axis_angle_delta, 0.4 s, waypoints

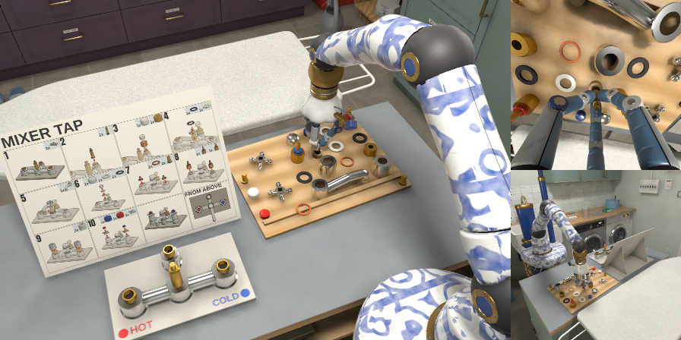R 611 19 55, 0 1 -100, 22 97 1, 5, tips 0 -9 146, 9 5 146, -10 6 145. Base. Camera -121 432 853, 64 -22 -73, -35 -94 -3

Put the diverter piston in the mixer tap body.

position: 0.0 0.0 1.8; rotation: -0.91 -0.39 0.16 0.3; gripper: 0.0; thumb: 0.0 1.4 -0.8; index: -1.9 -1.1 -1.3; middle: 1.8 -1.0 -1.2
base: 0.0 0.0 0.0
